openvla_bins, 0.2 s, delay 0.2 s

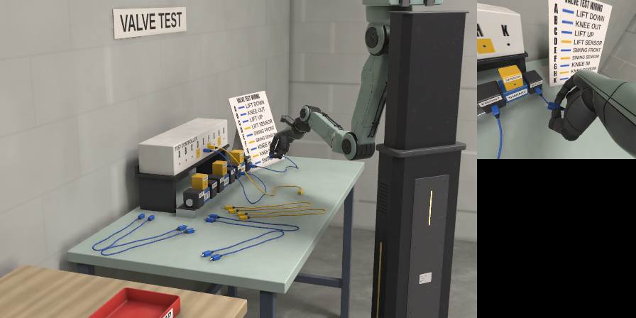R 149 -3 2676, -40 91 11, -26 -23 94, 1, tips 22 41 128, 25 68 132, 8 54 76, -13 52 67. Base. Camera 748, -1 -97 -24

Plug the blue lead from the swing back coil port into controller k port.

99 111 127 128 163 137 0 128 128 128 128 128 128 128 128 128 128 128 128 128 128 128
